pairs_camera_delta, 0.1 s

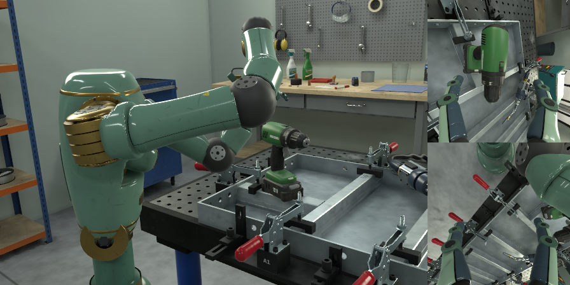R 101 -67 938, 5 97 26, -8 -25 96, 83, tips 0 -50 96, 0 49 97. L 177 -93 1206, 35 58 74, 68 -69 23, 83, tips 0 49 96, 0 -49 96. Camera 564, -5 -96 -26

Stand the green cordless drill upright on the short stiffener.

R: position x=+0 y=+0 z=+0 rotation rx=+0.0 ry=+0.0 rz=+0.1 | L: position x=-3 y=-7 z=-9 index index_x=+0 index_y=+0 index_z=+0
